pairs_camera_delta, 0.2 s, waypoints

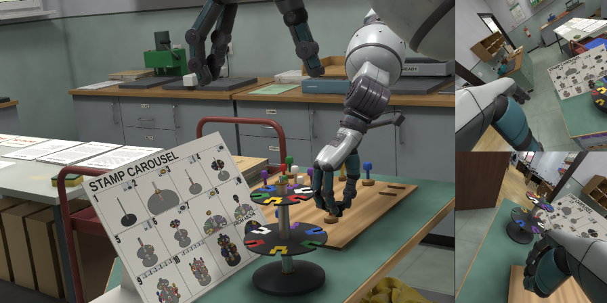R 253 118 1436, 9 97 24, -86 20 -47, 24, tips 22 37 153, 33 81 154, 9 81 154. L 41 -109 815, 10 96 25, 93 0 -38, 119, tips 21 14 152, 30 -130 154, 6 -130 154. Base. Camera 590, -10 -96 -25

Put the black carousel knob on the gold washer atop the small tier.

R: position x=-6 y=-57 z=-15 rotation rx=+0.1 ry=+0.0 rz=-0.2 grip=-15 thumb thumb_x=+1 thumb_y=+9 thumb_z=-2 index index_x=-1 index_y=-5 index_z=-1 middle middle_x=+0 middle_y=-5 middle_z=-2 | L: position x=+0 y=+0 z=+0 | base forward=+0 left=+0 turn_left=+0.0
